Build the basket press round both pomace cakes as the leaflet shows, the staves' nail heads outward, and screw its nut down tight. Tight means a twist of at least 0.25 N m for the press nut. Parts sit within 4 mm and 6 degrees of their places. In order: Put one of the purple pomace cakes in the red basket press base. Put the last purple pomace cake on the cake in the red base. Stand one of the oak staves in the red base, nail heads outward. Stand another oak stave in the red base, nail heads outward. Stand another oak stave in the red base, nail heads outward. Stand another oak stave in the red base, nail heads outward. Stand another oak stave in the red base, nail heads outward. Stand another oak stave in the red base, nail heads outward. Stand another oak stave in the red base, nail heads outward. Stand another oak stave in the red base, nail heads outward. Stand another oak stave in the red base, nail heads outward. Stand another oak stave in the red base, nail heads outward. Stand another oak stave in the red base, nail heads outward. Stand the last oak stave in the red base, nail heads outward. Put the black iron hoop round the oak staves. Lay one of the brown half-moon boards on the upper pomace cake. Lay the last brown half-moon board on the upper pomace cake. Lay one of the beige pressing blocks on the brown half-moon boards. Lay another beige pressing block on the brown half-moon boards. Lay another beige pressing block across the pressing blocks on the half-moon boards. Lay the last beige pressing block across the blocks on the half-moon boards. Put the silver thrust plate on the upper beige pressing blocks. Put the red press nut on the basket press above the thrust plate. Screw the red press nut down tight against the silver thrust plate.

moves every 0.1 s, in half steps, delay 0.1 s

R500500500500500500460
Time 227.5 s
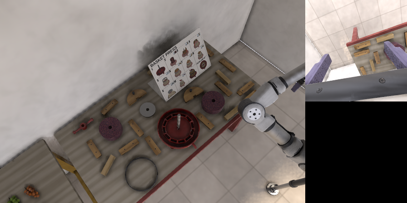C564 R656755386500600500415500447110e585736346

R498502501500496500460
R494506502500488500460
R487512506499472498500
R476520509499456498500
R470526511499444498468
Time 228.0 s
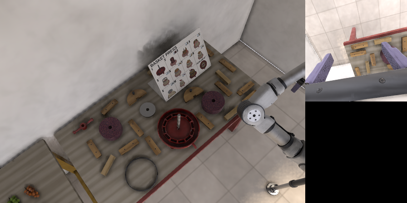C564 R653758388501600499428500431086e583736342

R467530514497438497500
R463532515497436497500
R459536516499436496500
R455538518500436497500
R452542521500434497500
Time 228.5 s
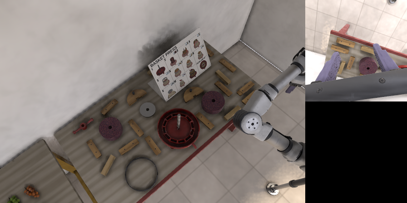C564 R642767392504600499480500402068e578736332

R451544522500436497500
R451544522500436497500e487500462
R448544522502436496500e489500460
R445546521502438496500e482524471
R444548522502438496500e478540482
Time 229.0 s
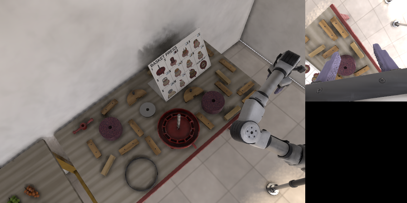C564 R627780397507600503540499408068e574738322

R443550525503436497500e483530483
R442550527503436497500
R442548527503438497500
R440548528502438499500
R440548528503438500500
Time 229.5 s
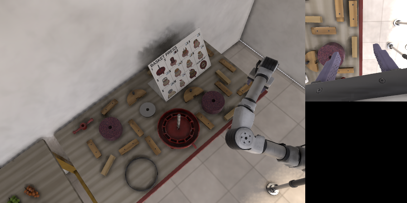C564 R611793404507599509585499447068e570743318

R439548526504438499500
R439548523504436499500
R439548523504436499500
R441546522504438502500
R442546521504436502500
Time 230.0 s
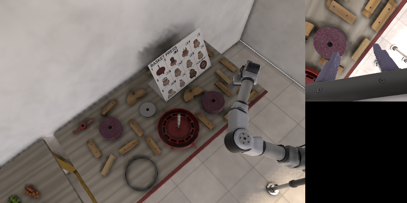C564 R595807410500599514600499504068e570745316

R445544521504436502500
R448544522504436502500
R450542520504436502500
R451542519504436502500
R454540516503436503500
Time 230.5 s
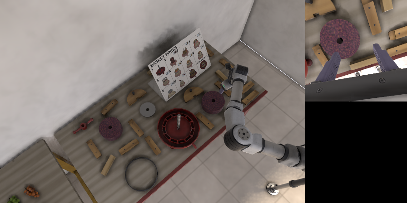C564 R582818415491599514583499556068e570746320

R459542516503434503500
R460544514503434503500
R464544513503440503500
R473544511501450504500
R483540508501462504500
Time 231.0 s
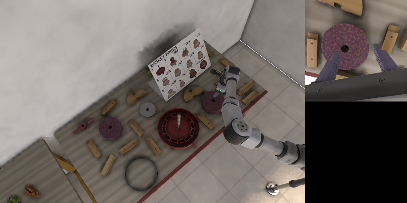C564 R572831419481598507534500594068e571751330

R490532503501478502500
R493520501500490500500
R497512500500496500500
R501506502
hold
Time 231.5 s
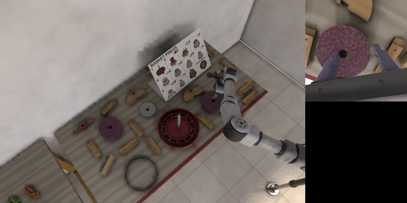C564 R570836420480598505523500597068e571753332

hold
R500502500
R500506500
R502512499500498500500
R503520497
R506528498
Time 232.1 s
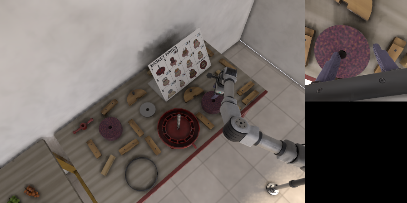C564 R571838420480598505522500598068e571755332

R506526498501500502500
R504518499
R502508499
hold
hold
